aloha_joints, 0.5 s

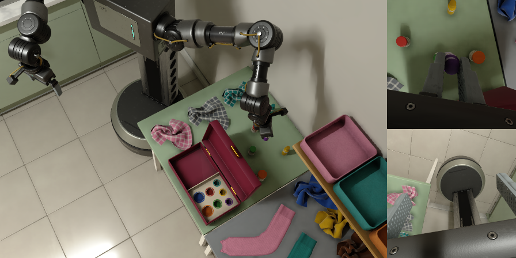R joints 149 -12 -146 74 -27 72 -171, 540 -16 535, 0 0 -100, 0 -100 0, 110. L joints 20 122 -54 104 -65 4 -148, 155 764 295, -20 31 -93, 83 55 0, 18. Torso joints 795. Base. Camera 889 772 1753, -36 -18 -91, -51 86 3
[0.346, 2.134, -0.942, 1.824, -1.141, 0.063, -2.581, 0.16, 2.602, -0.207, -2.546, 1.295, -0.477, 1.255, -2.986, 1.00, 0.795, 0.000, 0.000, 0.000]

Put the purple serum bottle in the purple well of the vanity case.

[0.001, 2.225, -0.560, 1.756, -1.178, 0.257, -2.479, 0.00, 2.601, -0.208, -2.547, 1.292, -0.476, 1.257, -2.986, 1.00, 0.795, 0.000, 0.000, 0.000]
